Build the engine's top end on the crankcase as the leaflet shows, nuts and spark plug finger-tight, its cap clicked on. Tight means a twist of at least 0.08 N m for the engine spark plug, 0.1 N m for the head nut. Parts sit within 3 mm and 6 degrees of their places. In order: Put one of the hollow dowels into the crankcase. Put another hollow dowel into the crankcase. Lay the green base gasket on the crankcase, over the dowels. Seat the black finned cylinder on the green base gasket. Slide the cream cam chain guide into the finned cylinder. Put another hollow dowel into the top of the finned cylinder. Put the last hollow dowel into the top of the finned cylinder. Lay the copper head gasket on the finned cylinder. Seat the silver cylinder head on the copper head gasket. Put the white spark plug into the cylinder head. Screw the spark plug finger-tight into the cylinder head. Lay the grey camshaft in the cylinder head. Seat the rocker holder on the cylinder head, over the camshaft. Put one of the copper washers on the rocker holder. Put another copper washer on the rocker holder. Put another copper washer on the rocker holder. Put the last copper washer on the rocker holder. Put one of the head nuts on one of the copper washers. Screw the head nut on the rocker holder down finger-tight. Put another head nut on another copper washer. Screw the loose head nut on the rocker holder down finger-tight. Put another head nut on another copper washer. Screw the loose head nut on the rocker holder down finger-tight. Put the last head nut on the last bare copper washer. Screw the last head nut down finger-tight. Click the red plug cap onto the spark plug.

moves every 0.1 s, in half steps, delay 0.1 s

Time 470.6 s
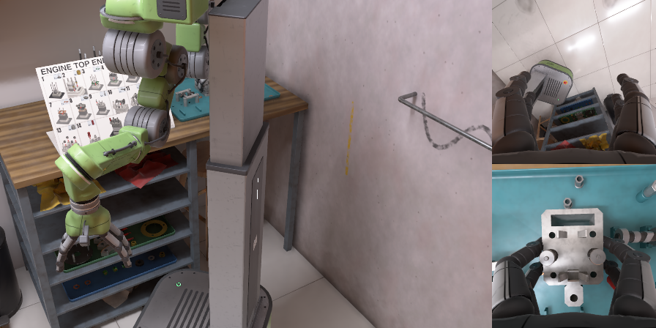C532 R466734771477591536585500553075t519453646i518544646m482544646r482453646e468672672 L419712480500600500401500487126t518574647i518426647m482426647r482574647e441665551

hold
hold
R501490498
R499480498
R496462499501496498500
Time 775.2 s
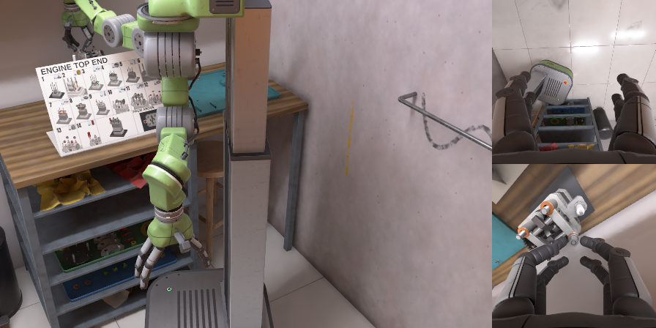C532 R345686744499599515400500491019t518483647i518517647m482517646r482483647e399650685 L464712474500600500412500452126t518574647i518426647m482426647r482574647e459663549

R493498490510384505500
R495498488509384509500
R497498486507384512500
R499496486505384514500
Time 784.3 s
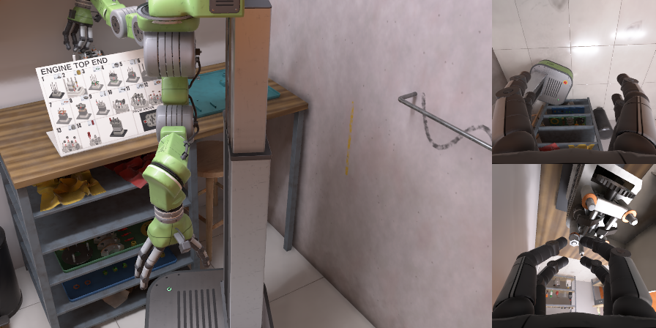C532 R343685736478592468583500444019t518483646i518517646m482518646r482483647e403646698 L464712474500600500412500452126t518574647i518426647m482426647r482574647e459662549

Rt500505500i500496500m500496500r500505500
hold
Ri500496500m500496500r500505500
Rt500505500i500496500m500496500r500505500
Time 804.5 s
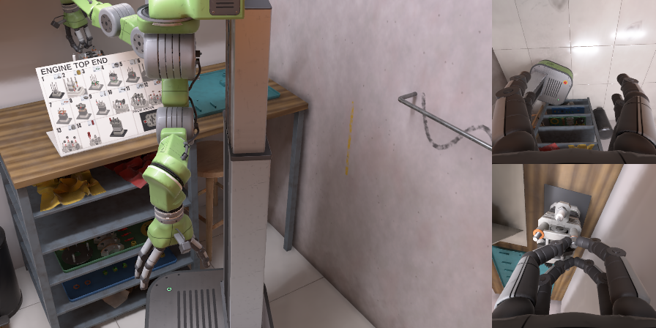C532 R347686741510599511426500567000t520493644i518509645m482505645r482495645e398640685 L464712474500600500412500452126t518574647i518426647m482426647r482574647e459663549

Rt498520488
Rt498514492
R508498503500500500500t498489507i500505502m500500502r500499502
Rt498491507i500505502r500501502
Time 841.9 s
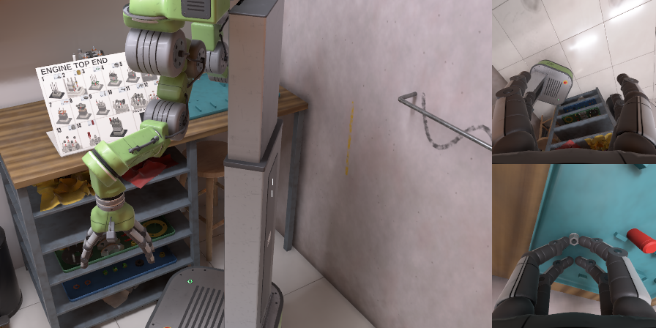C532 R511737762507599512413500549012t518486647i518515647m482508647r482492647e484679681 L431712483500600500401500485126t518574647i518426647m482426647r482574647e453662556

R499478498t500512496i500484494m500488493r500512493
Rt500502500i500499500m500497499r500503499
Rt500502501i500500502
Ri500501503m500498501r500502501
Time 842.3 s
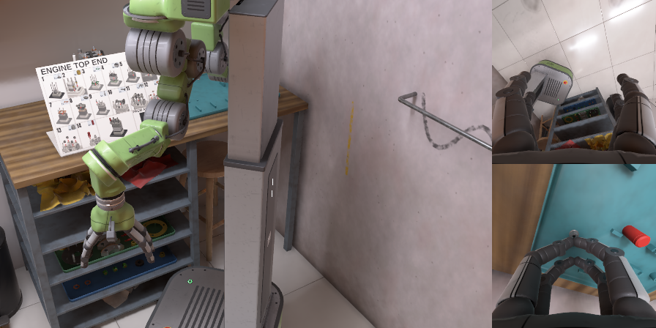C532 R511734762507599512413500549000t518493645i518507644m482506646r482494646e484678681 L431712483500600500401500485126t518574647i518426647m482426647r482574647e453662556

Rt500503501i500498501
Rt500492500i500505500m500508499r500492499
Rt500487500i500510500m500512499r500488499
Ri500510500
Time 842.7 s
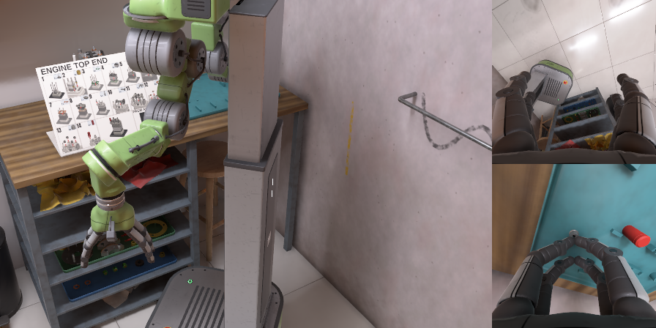C532 R511734762507599512413500549000t518493647i518509647m482507647r482493647e484678681 L431712484500600500401500485126t518574647i518426647m482426647r482574647e453662556

hold
R499498498
hold
hold
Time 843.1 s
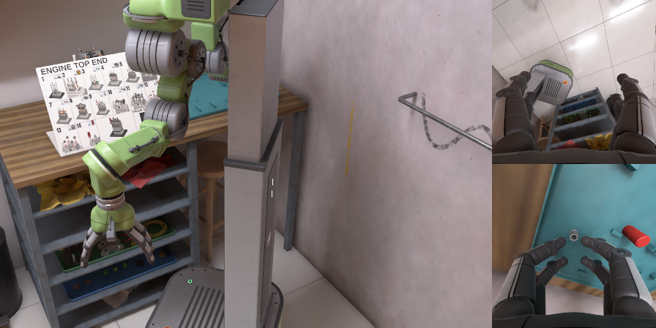C532 R511734762507599512413500549022t518481646i518519647m482519647r482481647e484678681 L431712483500600500401500485126t518574647i518426647m482426647r482574647e453662556

hold
R499496498
R499490498
R499488498
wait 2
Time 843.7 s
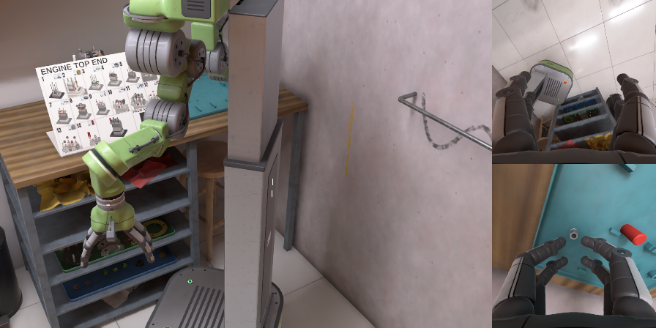C532 R511732762507599512413500549022t518481646i518519647m482519647r482481647e484678681 L431712483500600500401500485126t518574647i518426647m482426647r482574647e453662556

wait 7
R500508500
R500518500
R500524500
R499522498
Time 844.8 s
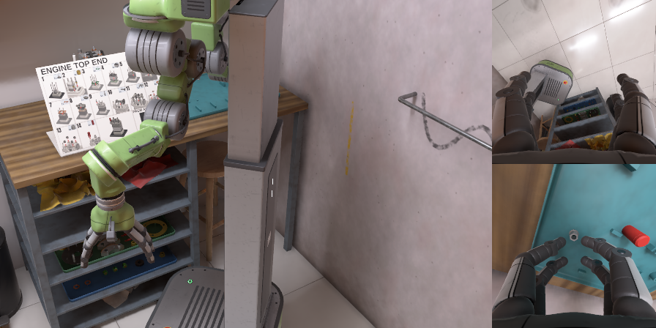C532 R511735762507599512413500549022t518481646i518519647m482519647r482481647e484678681 L431712483500600500401500485126t518574647i518426647m482426647r482574647e453662556

R499516498
R499510498
hold
hold
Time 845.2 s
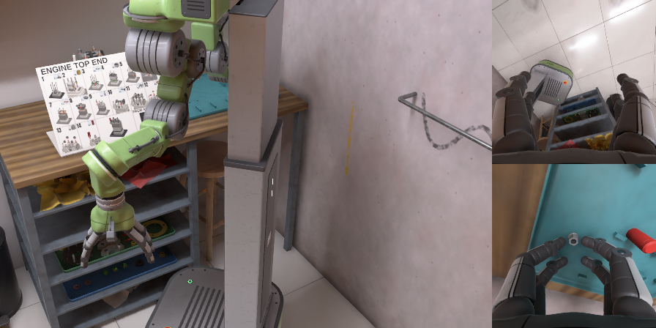C532 R511738762507599512413500549022t518481646i518518646m482519647r482481647e484679681 L431712483500600500401500485126t518574647i518426647m482426647r482574647e453662556

hold
Rt500504500i500496500m500495500r500505500
hold
Rm500495500r500505500
Rt500504501i500496501m500495500r500505500
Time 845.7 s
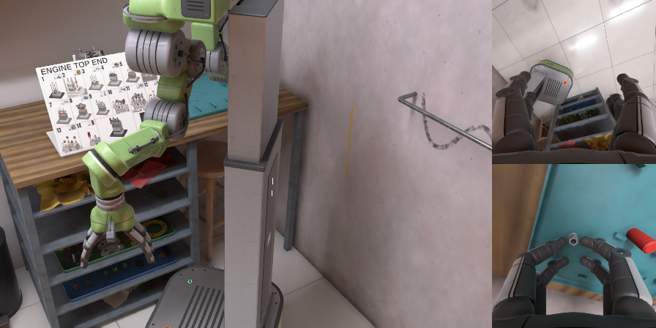C532 R511738762507599512413500549018t518483646i518517646m482516647r482484647e484679681 L431712483500600500401500485126t518574647i518426647m482426647r482574647e453662556

Ri500496501m500495500r500505500
Rt500505500m500495500r500505500
R498504499t500506500i500495500m500495500r500505500
R498498499t500502500i500499500m500495500r500505500
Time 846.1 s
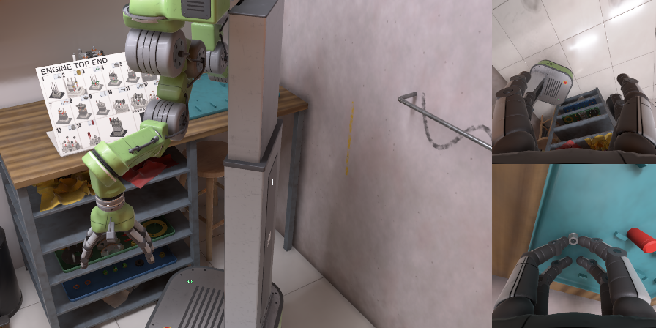C532 R511737762507599512413500549012t518486647i518514647m482511647r482489647e484679681 L431712483500600500401500485126t518574647i518426647m482426647r482574647e453662556

R499490498t500502499i500498499m500499499r500501499
R499480498t500507496i500490495m500493496r500507496
R499478498t500512494i500482492m500486492r500514492
Rt500515493i500478490m500482491r500518491
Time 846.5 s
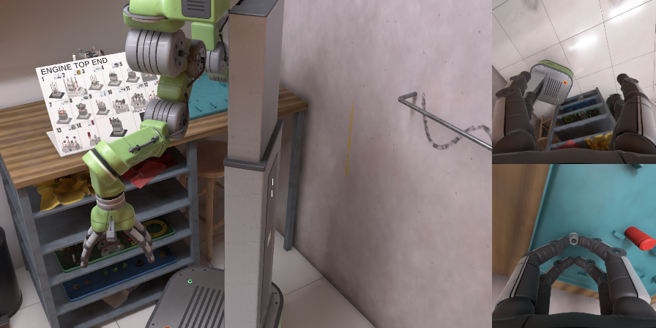C532 R511736762507599512413500549010t518488647i518513647m482507646r482493646e484678681 L431711484500600500401500485126t518574647i518426647m482426647r482574647e453662556

hold
hold
R488492501501494504500
R472486504502488506500
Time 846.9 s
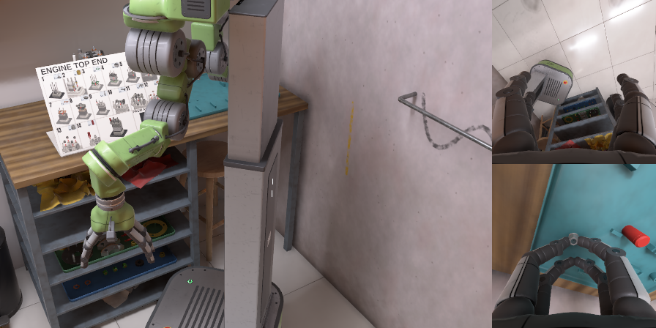C532 R511734762507599512413500549008t518488646i518512646m482505645r482495645e484678681 L431712483500600500401500485126t518574647i518426647m482426647r482574647e453662556

R454478505503482510500
R437470506503476512500
R420462505505468515500
R406456505503460518500
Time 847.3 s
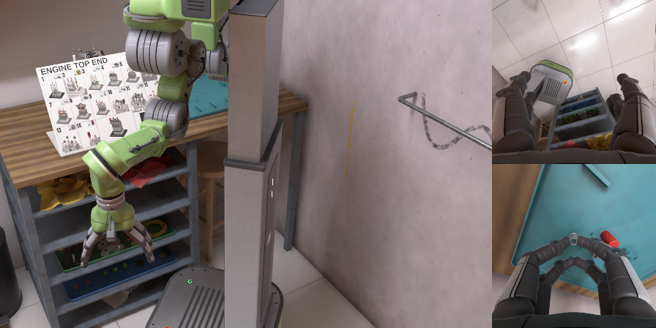C532 R502730764499599514408494538007t518488646i518512646m482505645r482495645e483677681 L431712483500600500401500485126t518574647i518426647m482426647r482574647e453662556

R394456500503452516500
R386458496502448514500
R380464489501446512500
R378472484498444509500
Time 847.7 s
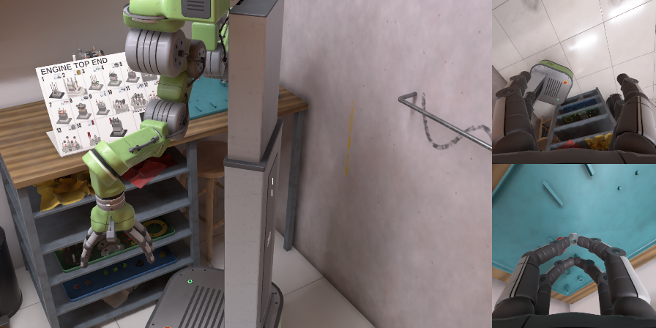C532 R480721764484598514402483506007t518488646i518512646m482505645r482495645e478675681 L431712483500600500401500485126t518574647i518426647m482426647r482574647e453662556

R379480477497442505500e467496510 Le500498500
R378484473497442503500
R376488468498442499500
R379490463497442497500
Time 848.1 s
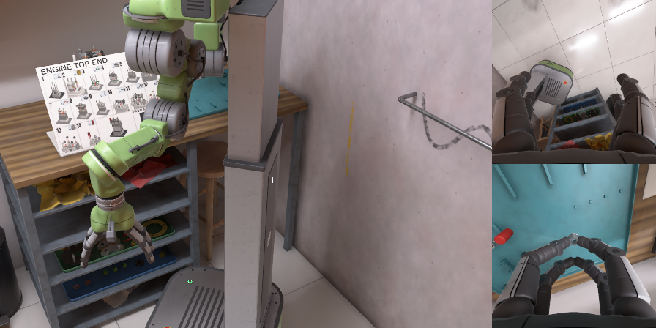C532 R454716760477597505408480466007t518488646i518512646m482505645r482495645e471673682 L431712483500600500401500485126t518574647i518426647m482426647r482574647e453662556

R379488458498444494500
R383488455500446494500
R383484451502446493500
R386480446503446495500
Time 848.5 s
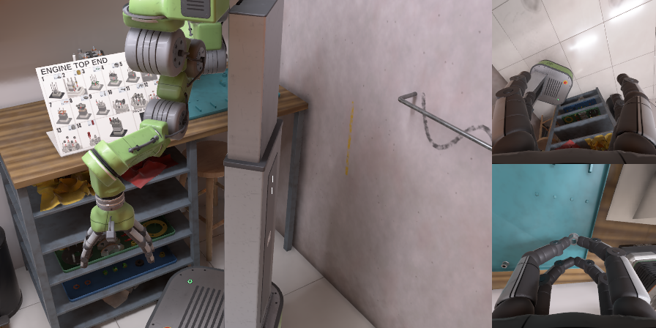C532 R431715752481598496426483435007t518488646i518512646m482505645r482495645e461671683 L431712483500600500401500485126t518574647i518426647m482426647r482574647e453662556

R389474443503448497500
R393470440503450497500
R398466438506452498500
R400462436506452500500
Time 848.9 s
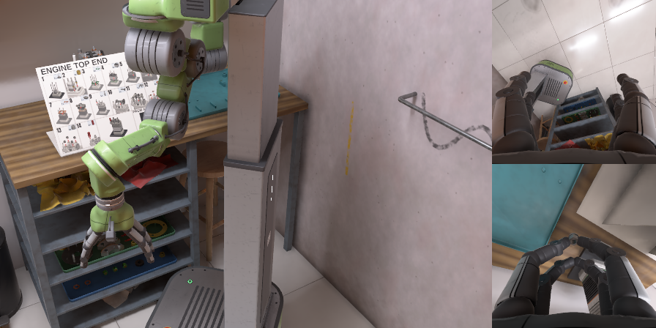C532 R404710739489599492459488409007t518488646i518512646m482505645r482495645e451668681 L431712483500600500401500485126t518574647i518426647m482426647r482574647e453662556

R401456433507452502500
R407452431507454502500e453468481
R409446433508456506500
R412440436509456508500
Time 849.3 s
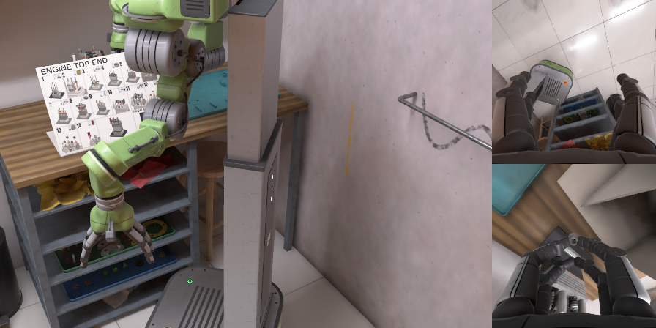C532 R383701726491599494493493400007t518488646i518512646m482505645r482495645e440662678 L431712483500600500401500485126t518574647i518426647m482426647r482574647e453661556

R420438448507460508500
R430436468504468507500
R450446500504480505500
R469458530501490504500
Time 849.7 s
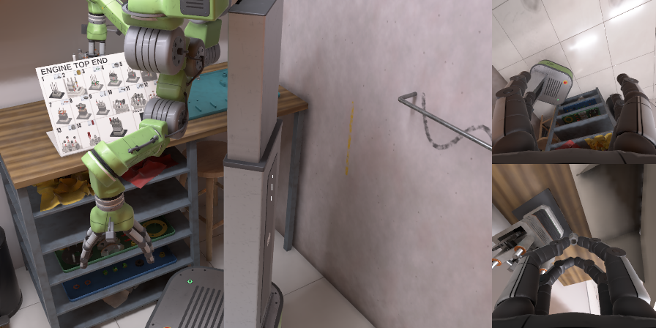C532 R365688715488599496522499402007t518488646i518512646m482505645r482495645e431655676 L431712483500600500401500485126t518574647i518426647m482426647r482574647e453661556

R481468547
R488476551501498502500
R489486547e486470529 Le500502500
R490494543
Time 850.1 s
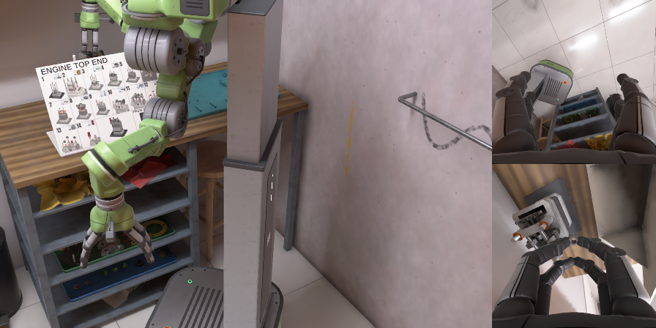C532 R360681723487599496527499404007t518488646i518512646m482505645r482495645e425648682 L431712483500600500401500485126t518574647i518426647m482426647r482574647e453661556

R492496536
R496498528
R498498515
R501498504
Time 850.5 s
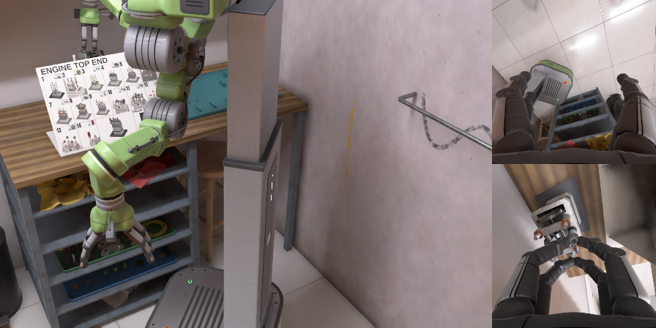C532 R357681731487599496527499404007t518488646i518512646m482505645r482495645e422643687 L431712483500600500401500485126t518574647i518426647m482426647r482574647e453661556

hold
hold
hold
hold
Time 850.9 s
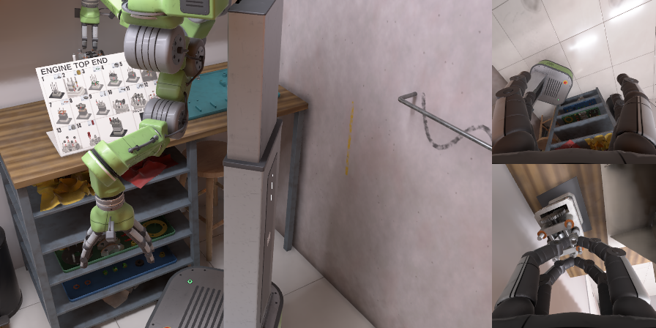C532 R357681732487599496527500404007t518488646i518512646m482505645r482495645e422643688 L431712483500600500401500485126t518574647i518426647m482426647r482574647e453661556

hold
R504500499
hold
hold
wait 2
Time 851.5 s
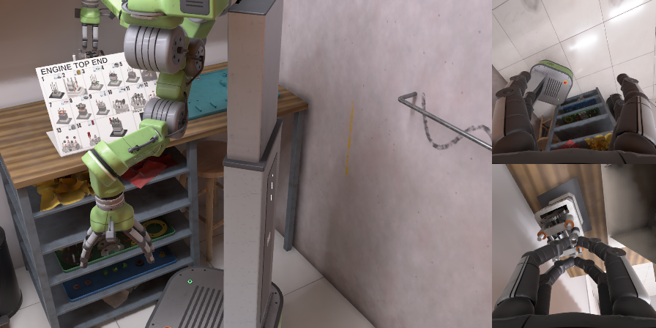C532 R358681732487599496527500404007t518488646i518512646m482505645r482495645e422643688 L431712483500600500401500485126t518574647i518426647m482426647r482574647e453661556

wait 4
R507498504500502500500
R514500511500504500500
R516500512
R513502509
R507504504
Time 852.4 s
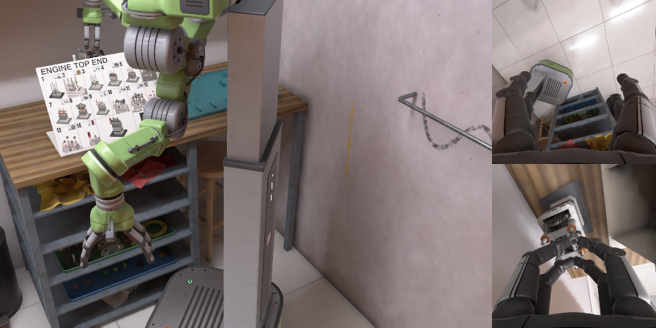C532 R359681734487599496525500403007t518488646i518512646m482505645r482495645e423644688 L431712483500600500401500485126t518574647i518426647m482426647r482574647e453661556

R504506501
R502508499
R501510498
R501510498
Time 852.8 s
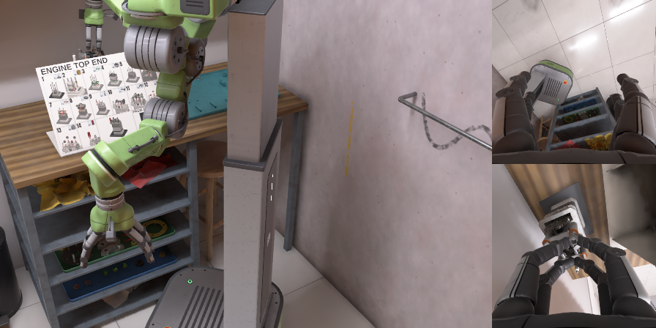C532 R360683735487599496525500403007t518488646i518512646m482505645r482495645e424645689 L431712483500600500401500485126t518574647i518426647m482426647r482574647e453661556

R501508498
hold
hold
hold
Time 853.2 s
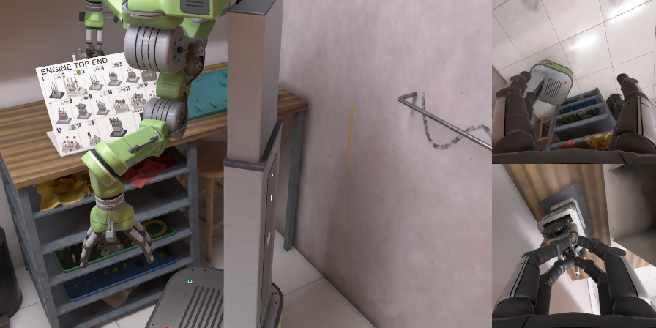C532 R360685735487599496525500403007t518488646i518512646m482505645r482495645e424646688 L431712483500600500401500485126t518574647i518426647m482426647r482574647e453661556

hold
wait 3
R502498506501544502500t501521489i500470483m500474484r500526484
R503498512501586502500t501529483i500461474m500465475r500535475
R506498513501604502500i500460473m500464474r500535474
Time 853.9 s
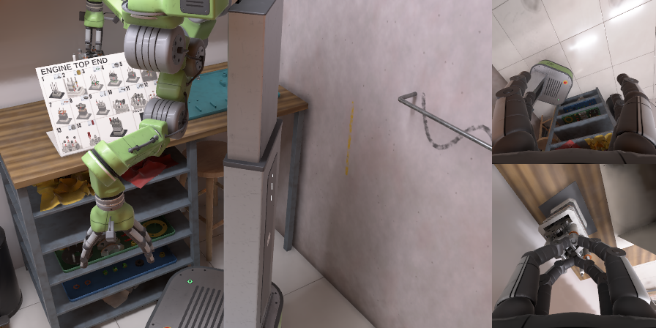C532 R360685736486599499505500400007t518489646i518512646m482505645r482495645e424646688 L431712483500600500401500485126t518574647i518426647m482426647r482574647e453661556

R508498512501606502500r500535474
R511498509501606502500
R515498508501606502500
R516498506500606500500e493494492
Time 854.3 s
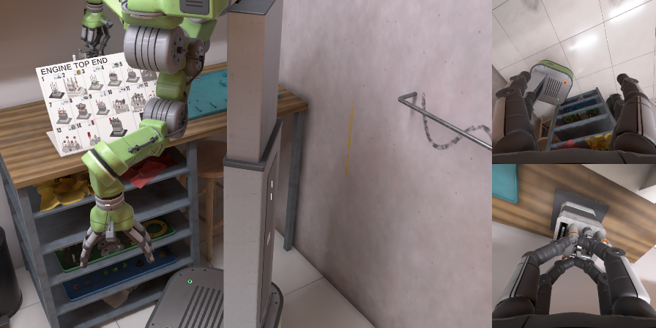C532 R361685739488599510434500425006t519489646i518511646m482505645r482495645e425645685 L431712483500600500401500485126t518574647i518426647m482426647r482574647e453661556

R517498501500606500500
R518498499502606499500
R517498495502606499500
R517498493502606499500
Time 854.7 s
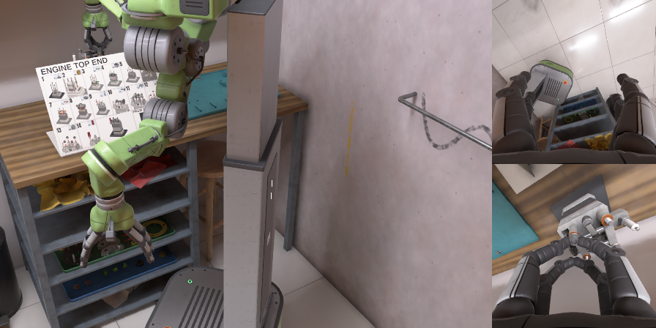C532 R365685741499599516400500494006t519489646i518511646m482505645r482495645e424643684 L431712484500600500401500485126t518574647i518426647m482426647r482574647e453662556

R516498489502606499500e484472503
R515498487500604500500e483474507 Le500502500
R513498486500606500500e481480512
R510498485500606500500e479486514
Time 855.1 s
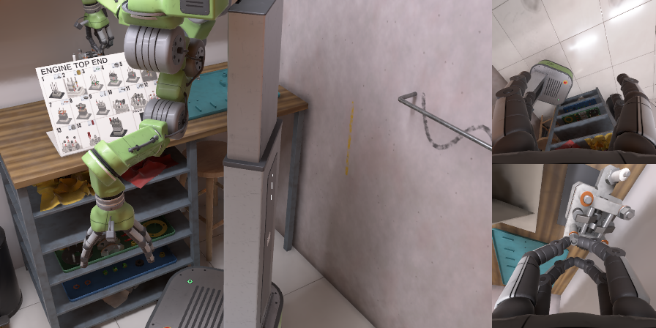C532 R368685740511599513424499565006t519489646i518511646m482505645r482495645e422637684 L431711484500600500401500485126t518574647i518426647m482426647r482574647e453662556

R508498483500604500500e482488516
R505498482498604501500e484484517
R501498483498606501500e491484517
R499498484498606501500e492486517
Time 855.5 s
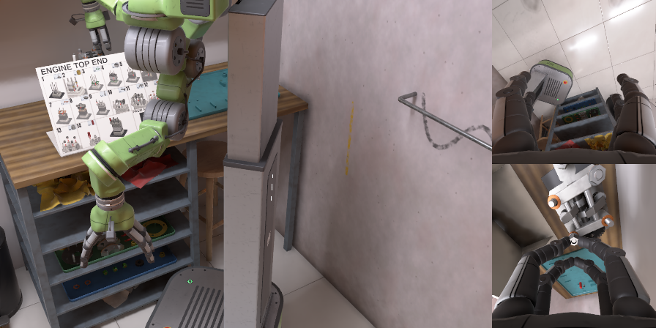C532 R370685736517599502492500600006t519489646i518511646m482505645r482495645e419634687 L431712483500600500401500485126t518574647i518426647m482426647r482574647e453662556

R497498484500606500500e496490516
R494498485500606500500e501490512
R492498488500600500500e507488508 Le500500500
R496498493501564502500
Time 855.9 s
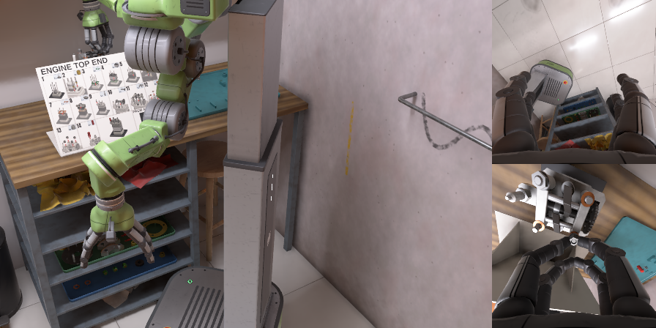C532 R368685733514598489563500577006t519489646i518511646m482505645r482495645e419631690 L431712483500600500401500485126t518574647i518426647m482426647r482574647e453662556

R499498496501524502500
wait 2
Rt500522488i501468481m500472482r500528482
Rt500508497i500488495m500490495r500510495
Rt500499500i500501500m500501500r500499500
